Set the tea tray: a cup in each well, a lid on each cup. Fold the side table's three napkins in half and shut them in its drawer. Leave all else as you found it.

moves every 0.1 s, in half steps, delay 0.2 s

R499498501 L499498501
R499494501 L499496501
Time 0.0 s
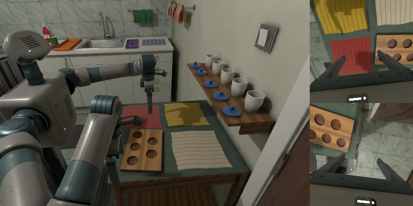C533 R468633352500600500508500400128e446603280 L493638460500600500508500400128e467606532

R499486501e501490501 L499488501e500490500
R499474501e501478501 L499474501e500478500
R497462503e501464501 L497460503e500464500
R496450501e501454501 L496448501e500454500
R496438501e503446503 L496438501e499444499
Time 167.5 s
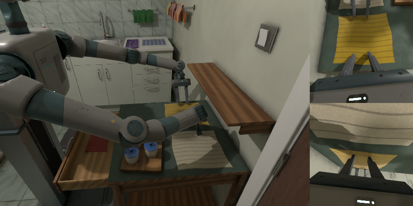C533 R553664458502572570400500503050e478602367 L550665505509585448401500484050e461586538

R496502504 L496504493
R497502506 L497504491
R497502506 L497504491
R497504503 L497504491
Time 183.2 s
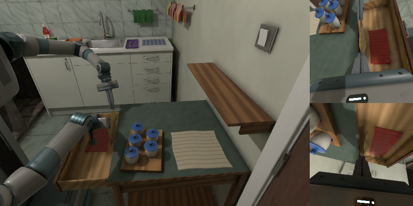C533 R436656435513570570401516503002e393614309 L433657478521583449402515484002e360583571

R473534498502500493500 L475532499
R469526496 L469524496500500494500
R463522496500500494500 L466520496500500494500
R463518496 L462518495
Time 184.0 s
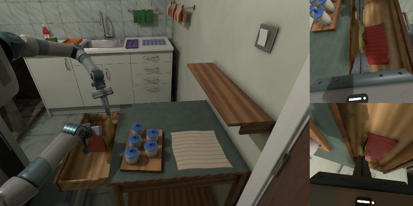C533 R427666434518569570402522503002e384621307 L423666477527582449404522484002e352587573

R463518496e476514492 L465518495500500497500
R465518495500500497500e478512494 L466520496500500497500
R465520495e476512492 L466522496500500497500
R465522495e475514494 L465522495
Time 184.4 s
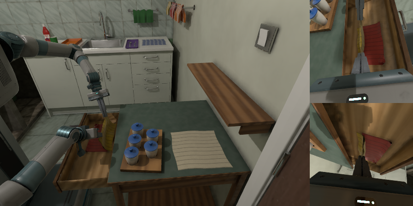C533 R421669434519568571403523503002e379624306 L418670477528581449404523484002e348589574

R465524495e475516494 L465524495
R465524495e475516494 L468522495
R463524496e475516497 L466524496
R465524498e475516497 L466522496
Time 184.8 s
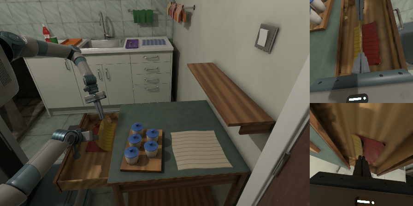C533 R415673433519568571403524503002e375626305 L412674476529581449404524483002e345591574

R465524498e473516498 L466524496
R465524498e473516498 L466524496
R465524498e473514498 L466526496
R466524499e475514499 L468526498
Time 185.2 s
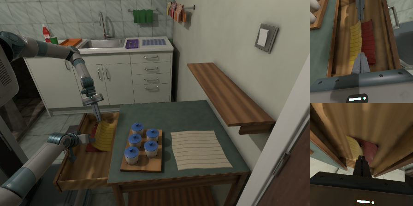C533 R409678433519568571403524503002e370629304 L406679475529581449404524484002e342592575

R470522498e477514499 L469522496
R473520498e480512500 L473518498
R482514498e487508498 L480512497
R490506498e494502500
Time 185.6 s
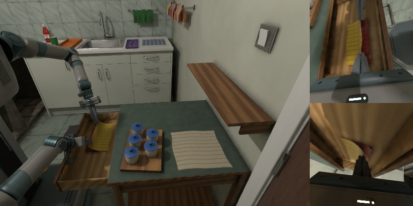C533 R405682433519568571403524503002e366631304 L402682475529581449404524484002e339594575

Re499500501
hold
hold
hold
R499498499500500500516 L499498499500500500516
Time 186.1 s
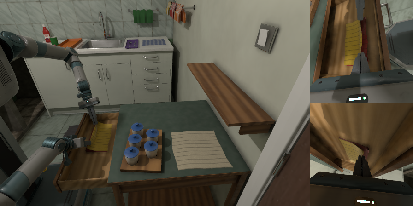C533 R403683432519568571403524503002e365632304 L401683475529581449404524484002e339595575

hold
hold
hold
hold
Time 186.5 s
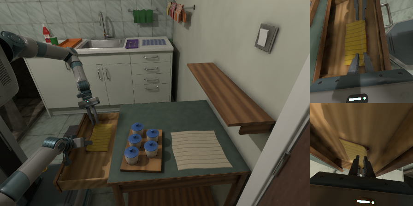C533 R403683432519568571403524503018e365632304 L401683475529581449404524484018e339595575

hold
R494492500 L496490498
R492484500 L493482498
R489474500 L490474498
R489466497500500500505 L490466498500500500505
R497454497500500503500 L499454496501500504500
R509442495500500508506 L510444496500500508506
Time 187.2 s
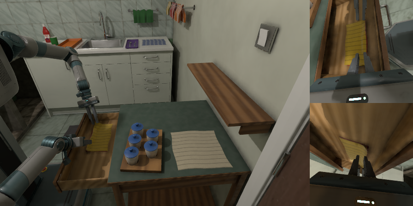C533 R402680432519568571403524503018e365632303 L400681475529581449404524483021e338593576

R520432495500500511500 L519434493500500511500
R526428492500500514505e560458496 L523430492498500513505
R527426494500500514500e562456496 L526424489498502516500
R527426494500500514504e561454497 L527424491498502516504
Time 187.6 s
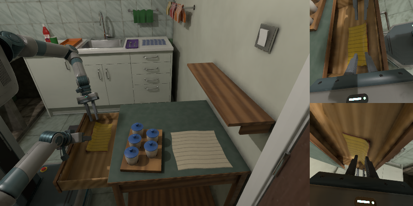C533 R404671432516569570402519503034e371627303 L402672474525582449403519483034e342589576

R523430495500500514500 L526428492500502514500
R521436496498500513500 L523436495498500513500
R517448498498500510500 L517448495498500510500
R514462497498500507500 L511462497498500507500
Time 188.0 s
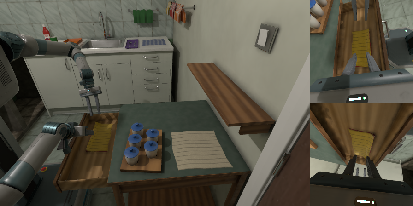C533 R409659431511571570401511504038e380620302 L406659473518584449402511484038e348584576

R507476499 L506476497
R503488497501500501505 L503488497500500503505
hold
L499498499500500500497
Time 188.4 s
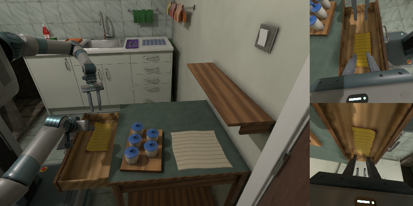C533 R411653431508572569400507504038e384617303 L408654473515584448402507484040e350582576

hold
hold
hold
R499498499500500500503
